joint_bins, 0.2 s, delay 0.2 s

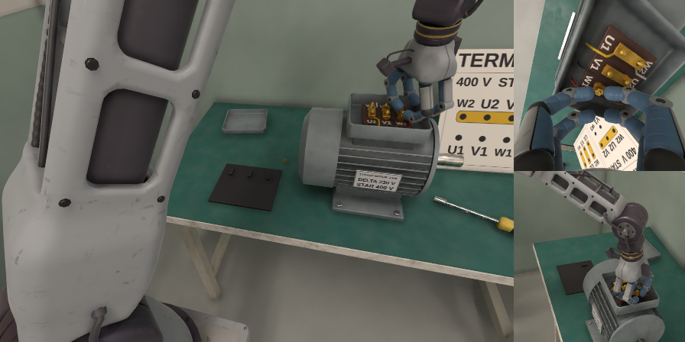R joints 37 27 89 2 55 -68, 815 -371 229, 14 -7 -99, 86 51 9, 12, tips 19 -14 130, 18 14 130, -18 14 131, -18 -14 131. Torso joints 305. Base. Camera 275 -214 535, 70 23 -68, 25 -96 -7

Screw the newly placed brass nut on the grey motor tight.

128 128 128 128 128 128 6 128 126 128 128 128 128 128 126 128 128 130 128 128 128 128 128
